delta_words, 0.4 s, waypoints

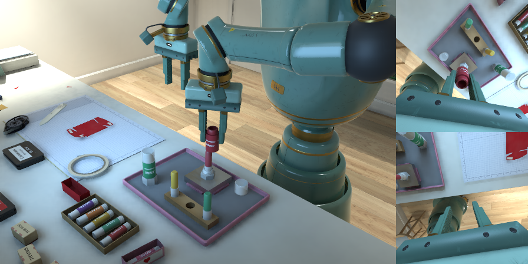R -54 385 944, 0 100 -1, -76 0 65, 48. L 35 414 708, 0 100 0, -98 0 18, 29. Camera 1297, 0 50 87, 100 -1 0

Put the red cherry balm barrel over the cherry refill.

L left 6 down 9 away 19 tipaway 0 close 6
